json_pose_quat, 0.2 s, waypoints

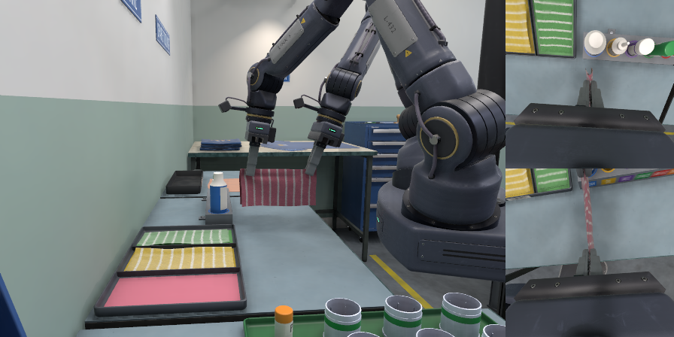R 342 -31 136, 32 16 -94, 37 -93 -4, 2. L 481 21 136, 13 8 -99, 36 -93 -3, 2. Base. Camera 213 890 291, 29 -94 -16, -96 -29 0
{"right": {"position": [0.342, -0.031, 0.136], "rotation": [0.051, -0.967, -0.181, -0.173], "gripper": 0.002}, "left": {"position": [0.481, 0.021, 0.136], "rotation": [0.029, -0.980, -0.183, -0.074], "gripper": 0.002}, "base": [0.000, 0.000, 0.000]}

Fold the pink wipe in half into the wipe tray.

{"right": {"position": [0.323, 0.068, 0.136], "rotation": [0.072, -0.966, -0.180, -0.168], "gripper": 0.004}, "left": {"position": [0.462, 0.120, 0.136], "rotation": [0.017, -0.981, -0.178, -0.078], "gripper": 0.000}, "base": [0.001, 0.000, 0.000]}
